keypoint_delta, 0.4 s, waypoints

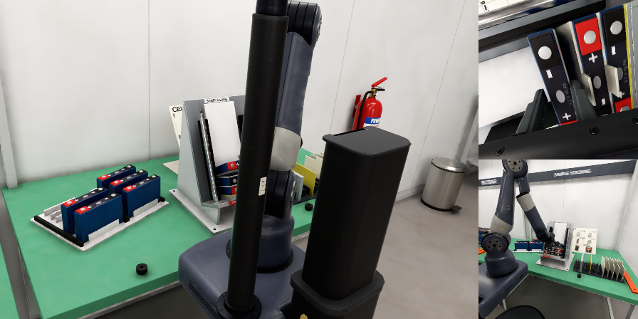R 59 510 1161, -47 58 67, 33 81 -47, 33. Base. Camera 704, 3 40 92, 100 -8 0

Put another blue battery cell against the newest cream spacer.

R518478475501504497498496501 B500500500
